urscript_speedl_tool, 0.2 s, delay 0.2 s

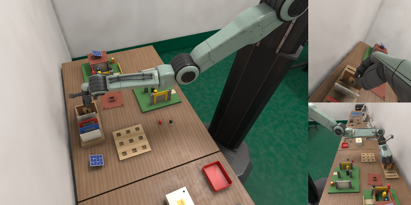R -318 762 653, -21 97 -8, -36 0 93, 0, tips 20 48 149, 31 66 150, 8 66 150, -14 49 76. Base. Camera 1675, 1 75 66, 100 -1 0

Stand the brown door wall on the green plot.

speedl(in_tool([-0.095, 0.007, -0.071, 0.06, -0.03, -0.41]), a=5)
rq_move(254)
set_thumb([0.000, 0.000, 0.000])
set_index([0.000, 0.000, 0.000])
set_middle([0.000, 0.000, 0.000])
set_ring([0.000, 0.003, -0.009])
set_base([0.000, 0.000, 0.00])
